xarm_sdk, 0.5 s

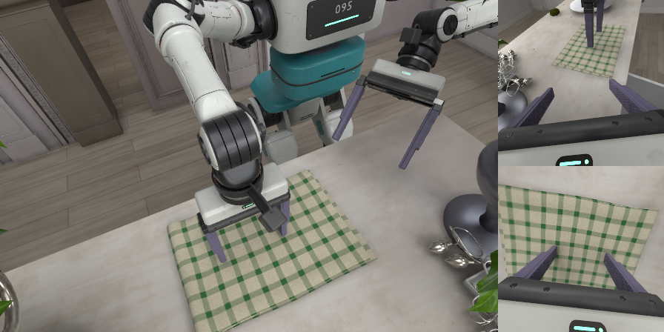R 551 -439 925, 0 1 -100, 0 -100 -1, 109. L 490 -152 971, 37 -70 -61, -88 -47 0, 128. Camera 808 -497 1437, -63 18 -76, 39 92 -10
right.set_servo_cartesian([550.6, -438.9, 924.9, -179.7, 0.1, 0.0])
right.set_gripper_position(724)
left.set_servo_cartesian([490.4, -151.6, 970.8, 179.8, -52.1, -61.9])
left.set_gripper_position(850)

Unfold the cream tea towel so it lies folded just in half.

right.set_servo_cartesian([550.8, -439.5, 914.7, -179.7, 0.1, 0.0])
